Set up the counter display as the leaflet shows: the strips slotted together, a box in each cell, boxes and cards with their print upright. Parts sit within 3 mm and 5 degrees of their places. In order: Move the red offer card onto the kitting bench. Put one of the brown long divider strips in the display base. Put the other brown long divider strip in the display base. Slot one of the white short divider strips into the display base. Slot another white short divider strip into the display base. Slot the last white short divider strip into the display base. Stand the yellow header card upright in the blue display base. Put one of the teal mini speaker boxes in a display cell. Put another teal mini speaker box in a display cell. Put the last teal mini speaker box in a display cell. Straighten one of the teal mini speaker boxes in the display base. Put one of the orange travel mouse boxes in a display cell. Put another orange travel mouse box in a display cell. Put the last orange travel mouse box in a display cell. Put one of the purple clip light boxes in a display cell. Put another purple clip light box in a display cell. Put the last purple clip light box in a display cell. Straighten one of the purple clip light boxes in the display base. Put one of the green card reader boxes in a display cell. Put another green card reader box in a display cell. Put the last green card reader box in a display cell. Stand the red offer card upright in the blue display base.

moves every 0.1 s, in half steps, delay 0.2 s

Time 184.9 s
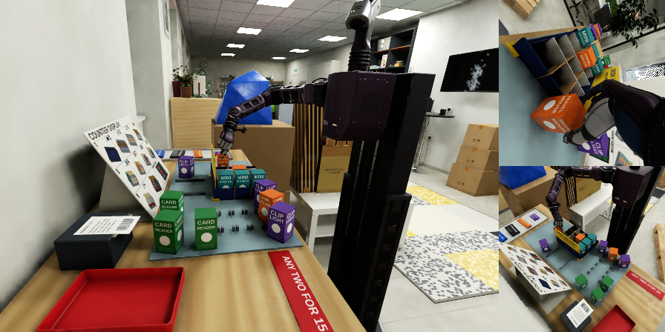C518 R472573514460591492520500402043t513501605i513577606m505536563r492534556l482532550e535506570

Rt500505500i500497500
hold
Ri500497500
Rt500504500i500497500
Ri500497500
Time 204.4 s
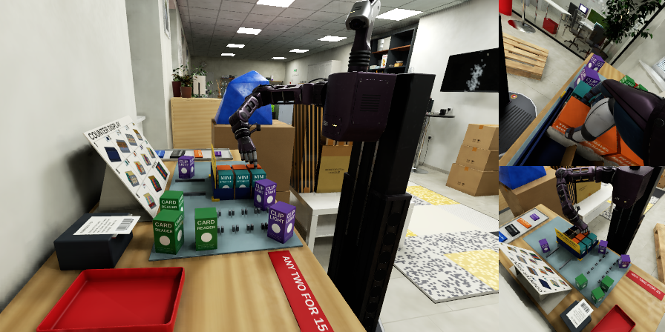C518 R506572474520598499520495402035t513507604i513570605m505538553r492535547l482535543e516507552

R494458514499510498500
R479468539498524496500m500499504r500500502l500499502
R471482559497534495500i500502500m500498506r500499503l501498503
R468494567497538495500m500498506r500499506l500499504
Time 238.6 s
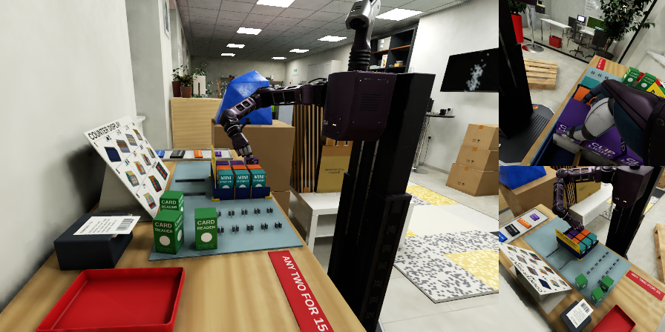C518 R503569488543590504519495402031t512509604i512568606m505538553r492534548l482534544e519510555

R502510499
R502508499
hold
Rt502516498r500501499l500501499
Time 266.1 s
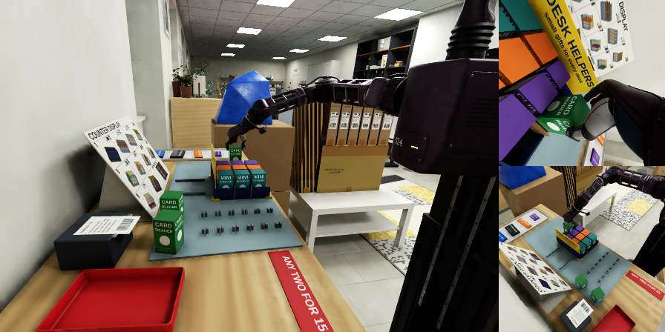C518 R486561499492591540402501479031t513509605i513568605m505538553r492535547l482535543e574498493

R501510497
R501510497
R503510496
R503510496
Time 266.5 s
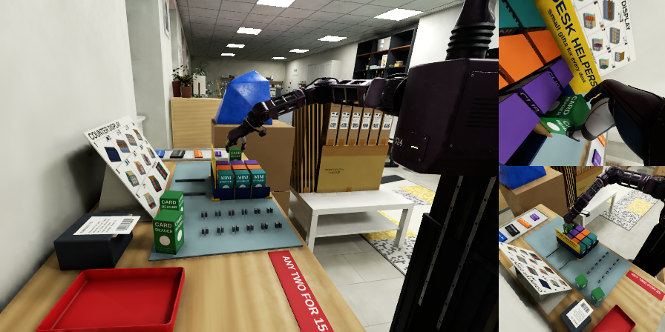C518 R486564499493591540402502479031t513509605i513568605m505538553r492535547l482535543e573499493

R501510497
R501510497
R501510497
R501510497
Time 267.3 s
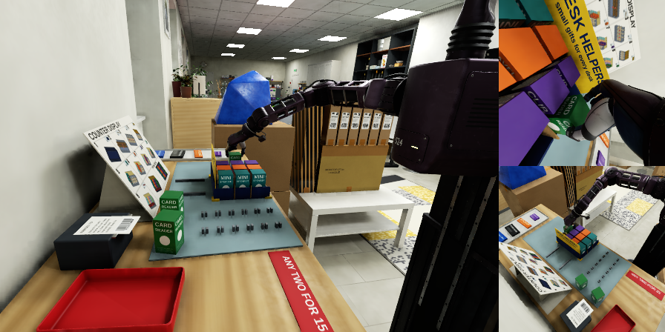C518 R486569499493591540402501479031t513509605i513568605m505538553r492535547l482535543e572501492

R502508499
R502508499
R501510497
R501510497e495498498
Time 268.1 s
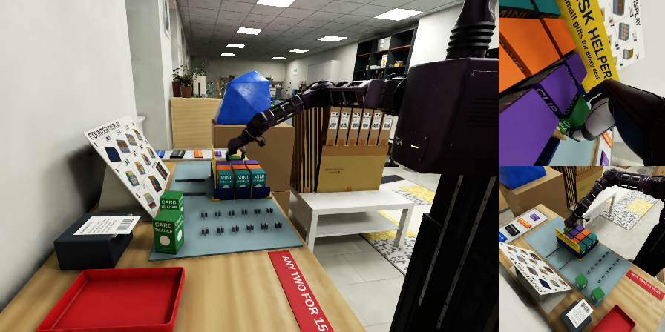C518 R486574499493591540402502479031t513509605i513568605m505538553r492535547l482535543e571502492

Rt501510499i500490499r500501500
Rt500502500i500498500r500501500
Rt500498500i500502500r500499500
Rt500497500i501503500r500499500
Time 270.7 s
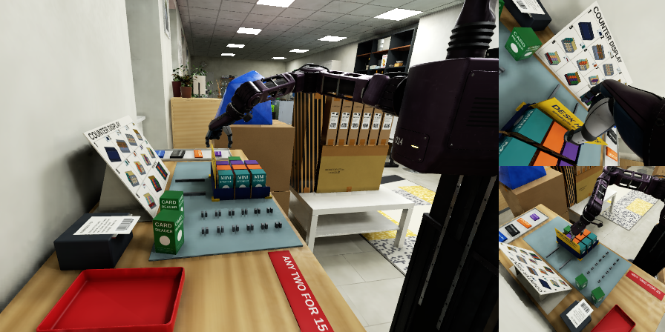C518 R472547445498597524400499494042t513502604i513577605m505537562r492534555l482533550e551489477

R474508397489506501500i500501500e447504437
R473512395489508501500
R476516396489508501500
R476524396489508501500
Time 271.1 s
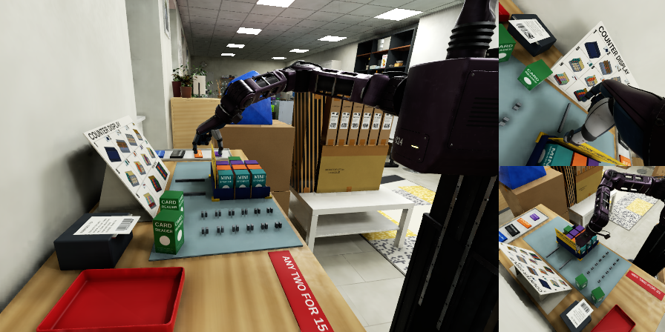C518 R466549426499598517400499499043t513502604i513577605m505537562r492534555l482533550e540489463

R475528399489508501500
R474530401491508500500e464526417
R477534402491506500500e469526415
R476536401490506503500e475532412
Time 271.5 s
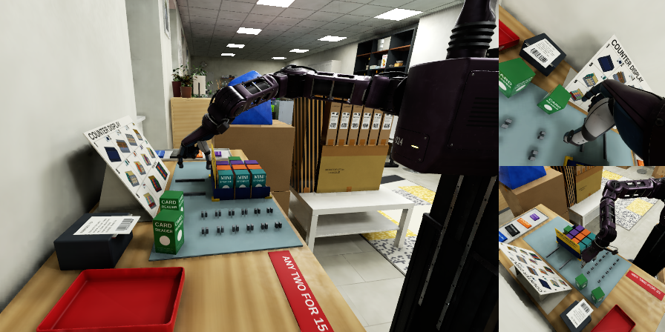C518 R460556402501600509400500505043t513502604i513578605m505537562r492534555l482533550e531495447

R477536404490506503500
R477534409492508502500
R480530418492506502500
R486522440495504503500
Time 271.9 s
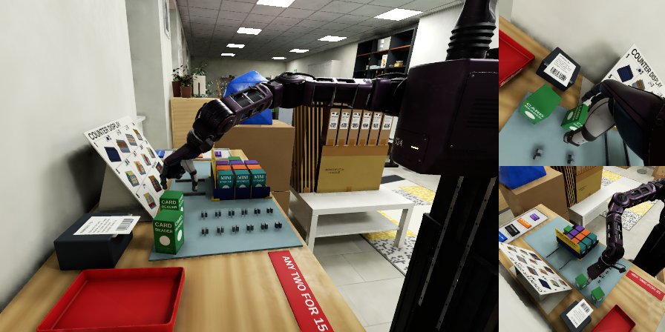C518 R456562385501600503400500510043t513502604i513578605m505537562r492534555l482533550e527503427

R492514461496502502500
R498506483
hold
hold
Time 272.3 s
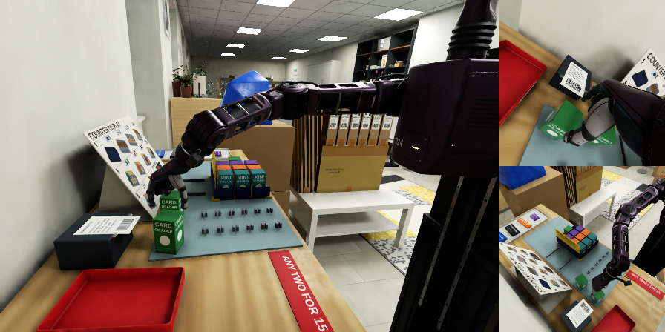C518 R453566375500600500401500512043t513502604i513578605m505537562r492534555l482533550e527507417

hold
hold
R500498500
R501498502
hold
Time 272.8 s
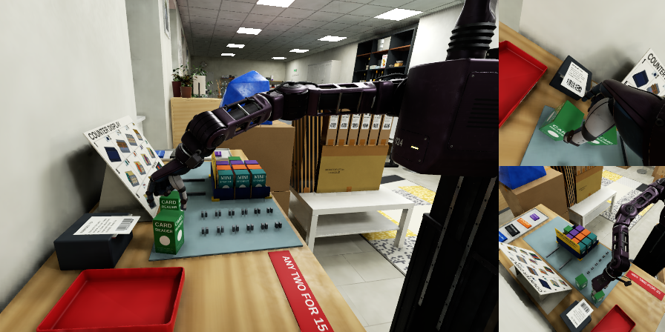C518 R453566375500600500401500512043t513502604i513578605m505537562r492534555l482533550e527507417

hold
hold
R502514499
R502530499
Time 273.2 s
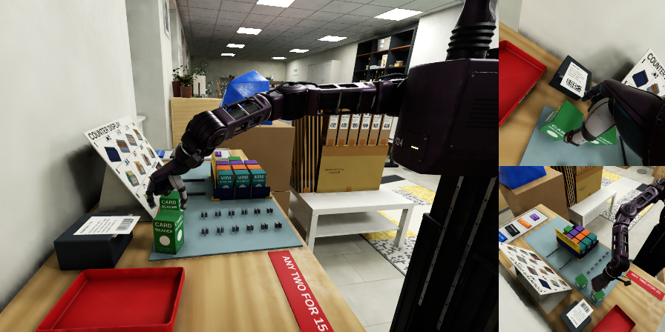C518 R453566376500600500401500512043t513502604i513578605m505537562r492534555l482533550e527507417

R503534496
R501526497
R504516498
hold
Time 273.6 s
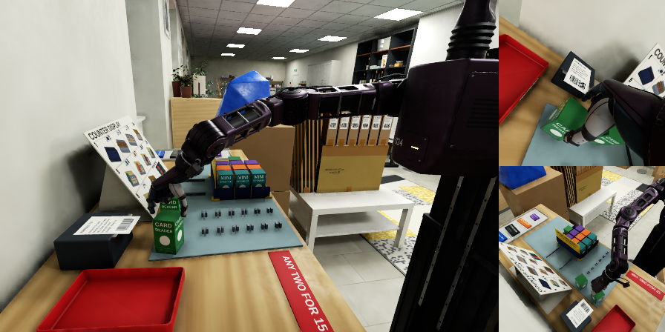C518 R453573376500600500401500512043t513502604i513578605m505537562r492534555l482533550e527511416

hold
Rt500504500i500495500
hold
Rt500504500i500495500
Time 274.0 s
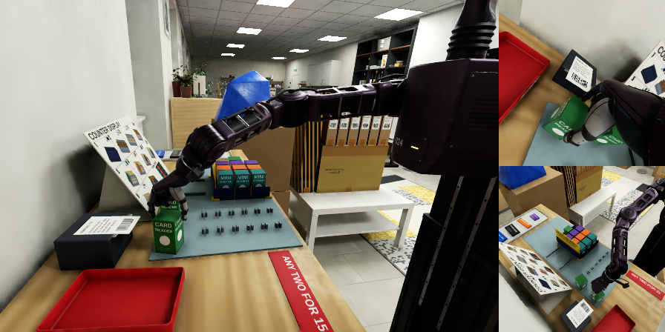C518 R453573376500600500401500512042t513502604i513576605m505537562r492534555l482533550e527512416

Rt500504500i500495500
Ri500495500
Rt500504500i500495500
Rt500499500i500499500
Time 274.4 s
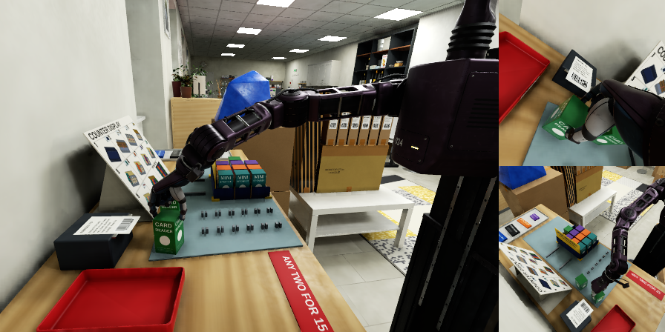C518 R453573376500600500401500512033t513507605i513570605m505537562r492534555l482533550e527512416

Rt500505500i500494500m500500499
R502498499t501512499i501488499m500500497r500500498l500500498
Rt501516499i501485498
Rm500500497r500500497
Rt501517498i502484497m500500497l501500498
Rr499500498
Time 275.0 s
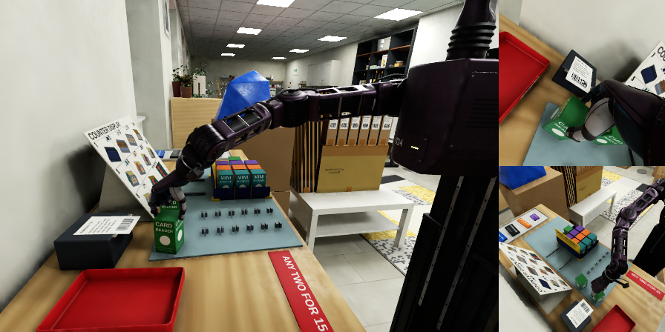C518 R453573376500600500401500512031t513509605i513568605m505537559r492534553l482533548e527512416

Rm500500497r499500498l501500498
Rr500500498l500500498
R502494499
R502476499t501516498m500500498r500500498l500500498
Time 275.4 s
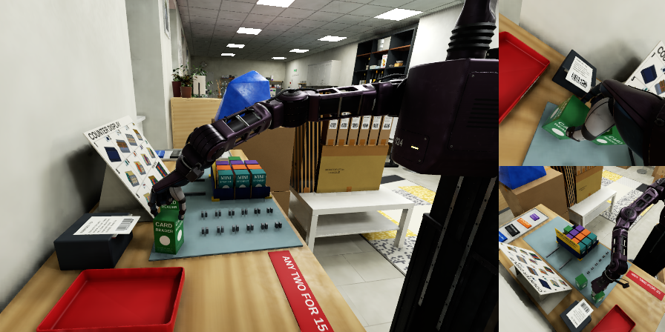C518 R453573376500600500401500512031t513509605i514568605m505537555r492534550l482533545e527512416

R502452499
R502422499
R502400504500502500500i500484498m500501499r500501499l500501499
R507404528500510500500
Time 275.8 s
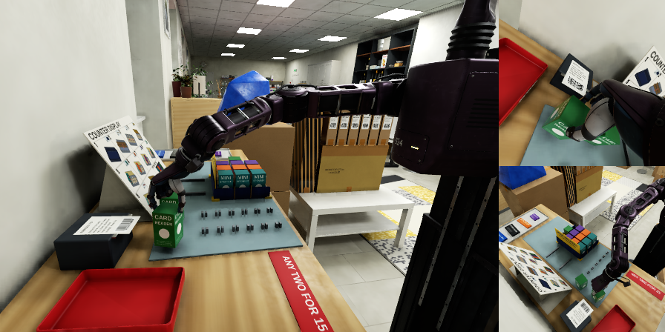C518 R453564376500600500401500512031t513509605i514567605m505537554r492534549l482533544e527506418

R512420556500518500500
R515442584499524498500
R518456600499530498500i502484498r500501499l500501499e510466575
R519462607500532500500e515452571
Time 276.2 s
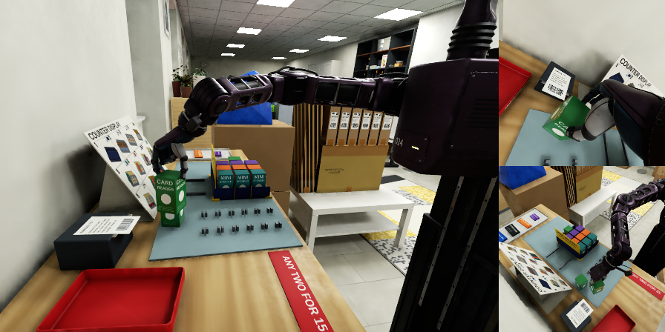C518 R455547386500600500403500523031t513509605i512568605m505538553r492534548l482534543e527496429

R519464607502532499500e524436562
R519466607501532497500e528434553
R519466607499532498500e526454552
R520468608500534500500e529458550
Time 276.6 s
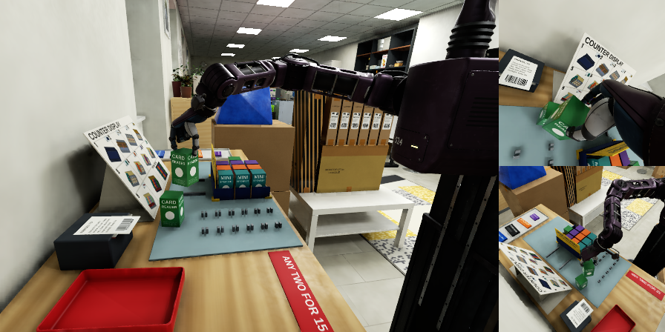C518 R458539409500600500411500545031t513509605i512568605m505538553r492535547l482535543e531484443

R520472608502534499500e528466544
R519474607502532499500e527480545
R518476609501532497500e525492546
R518480609499534498500e525492541
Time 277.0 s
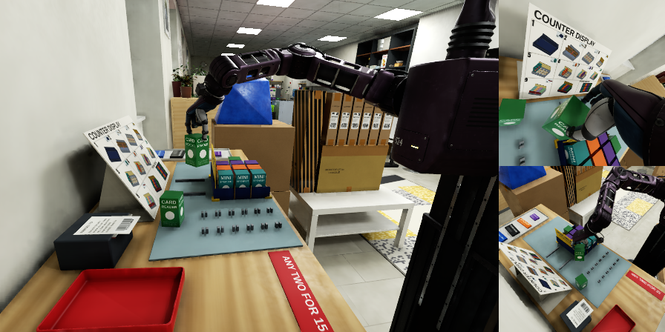C518 R462533436500600499426500567031t513509605i512568605m505538553r492535547l482535543e538478454

R520482608500534500500e526486534
R520486608502534499500e522488527
R520488608502534499500e520498528
R519490611502534499500e516508528
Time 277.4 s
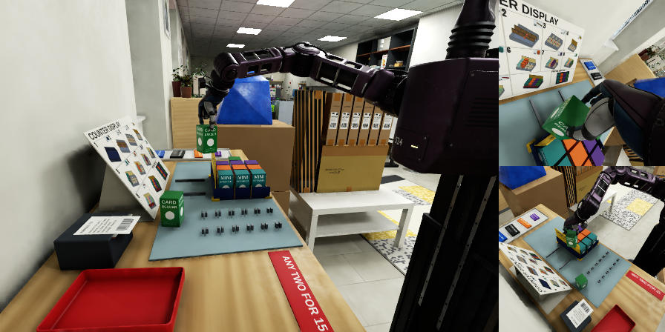C518 R465530457500600499442501582031t513509605i512568605m505538553r492535547l482535543e543475461

R519494611500534500500e514512524
R519494611500534500500e509514518
R519496607502532499500
R518506591503528501500
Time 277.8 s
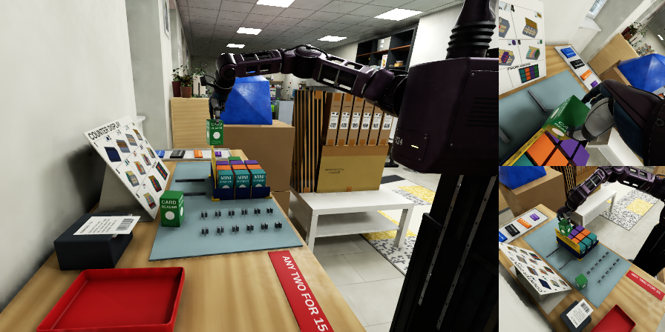C518 R469528481500600498464502593031t513509605i512568605m505538553r492535547l482535543e545478466

R514522573503522501500
R509542540503514501500t500516498r499501500
R504560513
R502566499
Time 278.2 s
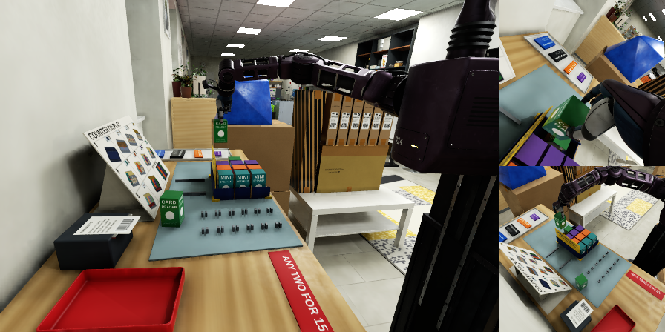C518 R471533497500600499480501598031t513509605i512568605m505538553r492536547l482535542e544483468

R503566496500500500500
R503568496
R501566497
R501554497
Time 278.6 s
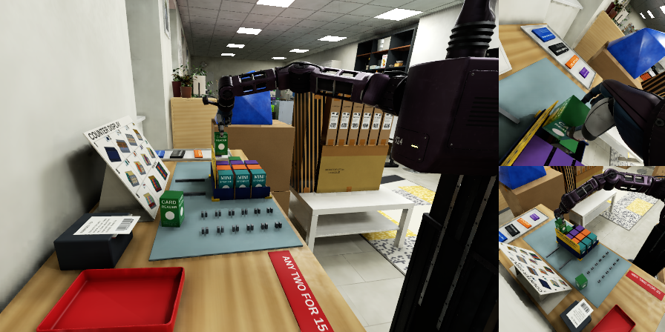C518 R471548497500600499480501598031t512509605i512568605m505538553r491536547l482535542e543491469

R503540496
R504522498
R504506498
hold
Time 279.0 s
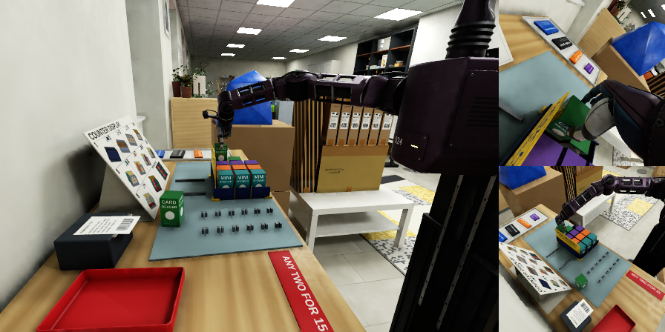C518 R471558497500600499480501598031t512509605i512568605m505538553r491536547l482535542e542496468

hold
hold
hold
R503496496
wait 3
R503500496
R503502496
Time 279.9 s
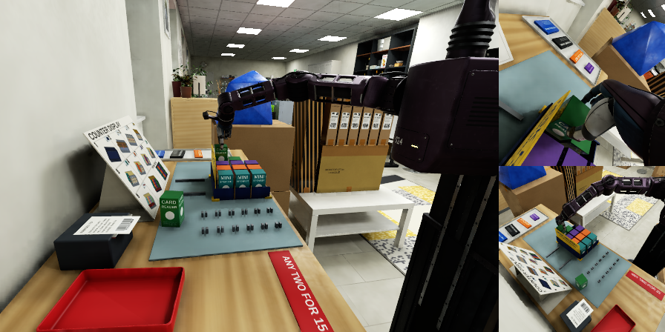C518 R471558497500600499480501598031t512509605i512568605m505538553r491536547l482535542e542496468

R504504498
R504506498
R504510498
R501510497
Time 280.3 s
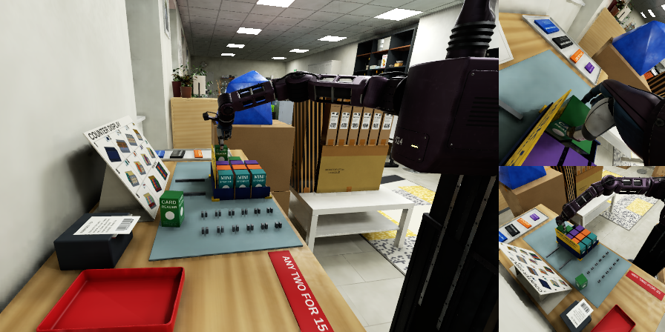C518 R471559497500600499480501598031t512509605i512568605m505538553r491536547l482535542e542497468

R501510497
R501508497
R504508498498500501500
R504510498
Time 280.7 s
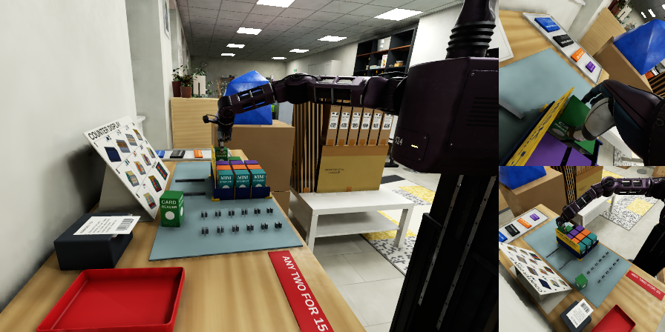C518 R471562497500600499480501598031t512509605i512568605m505538553r491536547l482535542e542498468

R504510498
R502510499498500501500
R502508499
R502508499
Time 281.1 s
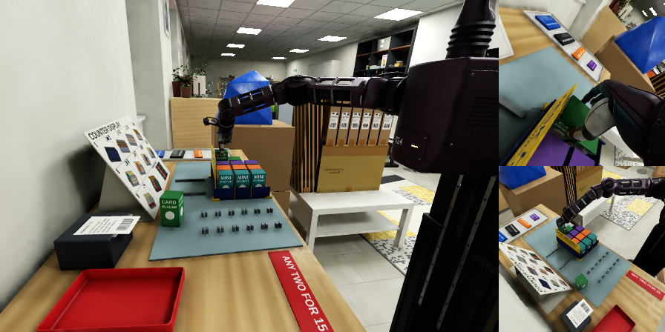C518 R471564497500600498480502598031t512509605i512568605m505538553r491536547l482535542e542500468

R502508499499500498500
R502510499
R504510498498500501500
R504508498498500501500
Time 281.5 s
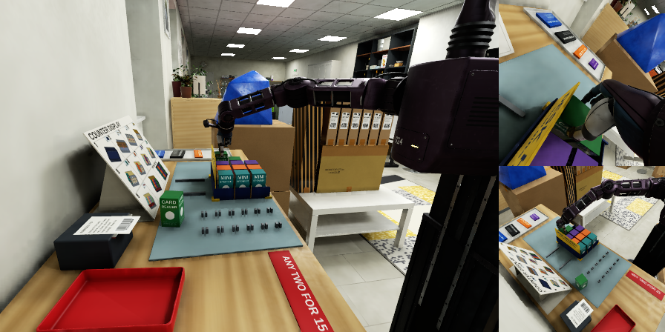C518 R471567497501600497480504598031t512509605i512568605m505538553r491536547l482535542e541502467

R504508498
R501510497
R501510497
R502510499
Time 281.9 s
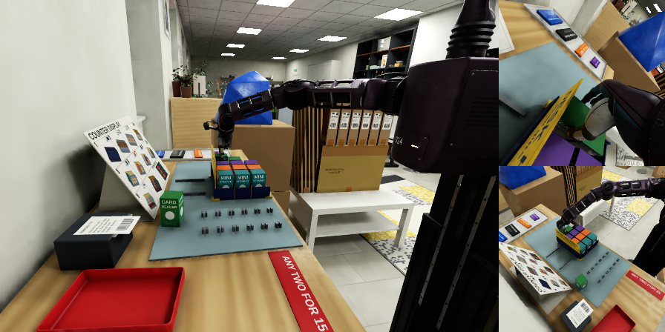C518 R471569497501600496480504598031t512509605i512568605m505538553r491536547l482535542e541504467

R504508498
R504508498
R504506498
hold
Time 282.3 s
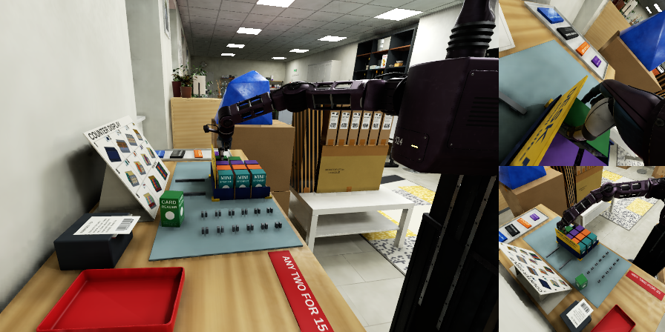C518 R471571497501600496480504598031t512509605i512568605m505538553r491536547l482535542e541505466

hold
R501498497
hold
Rt501513499i502487499
Rt500505500i500495500
R502498499t500499500i500501500
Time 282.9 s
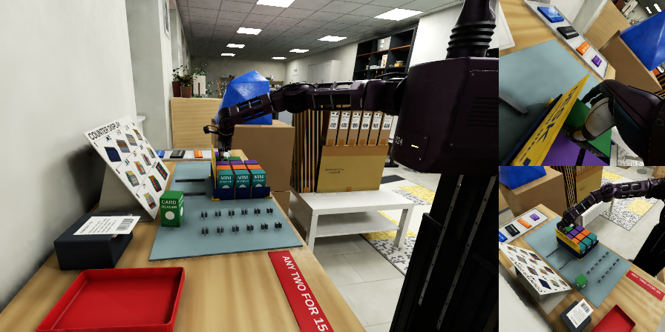C518 R471572497501600496480504598031t512509605i513568605m505538553r491536547l482535542e541506466

Rt500498500i500502500
Ri500501500
hold
hold
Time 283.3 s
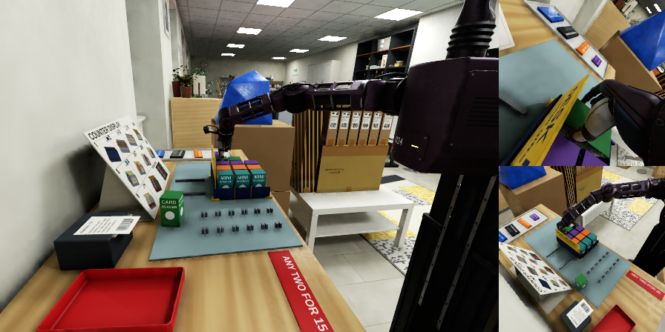C518 R471572498501600496480504598035t512507605i513570606m505538553r491536547l482535542e541506466

R504496498
hold
R502494499
R501492497
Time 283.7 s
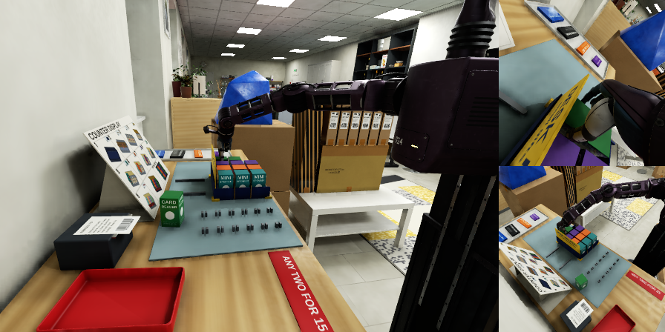C518 R471572498501600496480504598035t512506605i512570606m505538553r491536547l482535542e541505466

R503488496
R504486498
R504478498
R502466495i500501500m500500501r500500501l500500501
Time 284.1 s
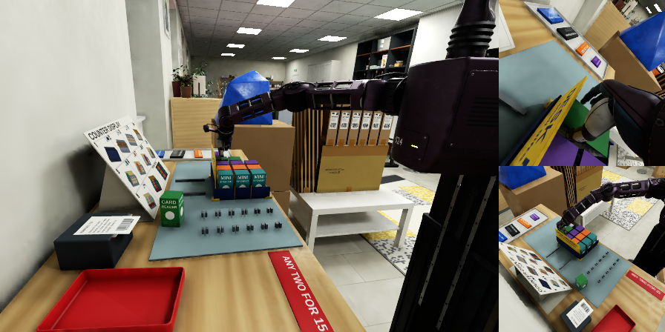C518 R471570498501600496480504598035t512507605i512570606m505538553r491536547l482535542e541504467

R497440481500494500500m500499504r500498503l500499503
R494416465502488499500t500499500i500502500m500500505r500499503l501497503
R488416444504478498500i500502500m500500505r500499505l500499503
R482430422505468497500t500498500i500503500m500500505l500500502
